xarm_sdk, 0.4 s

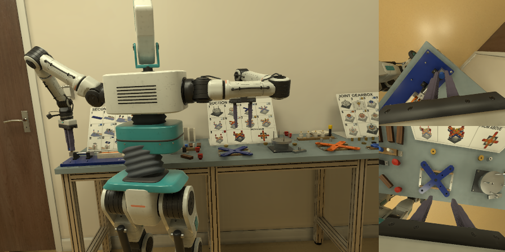R 369 -384 168, 0 0 -100, 23 -97 0, 60. L 204 546 75, 1 -1 -100, 47 88 0, 18. Base. Camera -1052 -458 434, 95 24 -18, 24 -97 -5
right.set_servo_cartesian([368.8, -383.7, 168.0, 180.0, 0.1, 13.1])
right.set_gripper_position(400)
left.set_servo_cartesian([203.6, 545.8, 74.9, -179.7, 0.6, 152.1])
left.set_gripper_position(120)
base.move(0.0, 0.0, 0.0)

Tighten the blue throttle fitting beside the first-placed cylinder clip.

right.set_servo_cartesian([368.9, -383.8, 167.9, 180.0, 0.1, 13.1])
left.set_servo_cartesian([203.8, 545.8, 74.9, -179.7, 0.6, 152.9])
left.set_gripper_position(192)
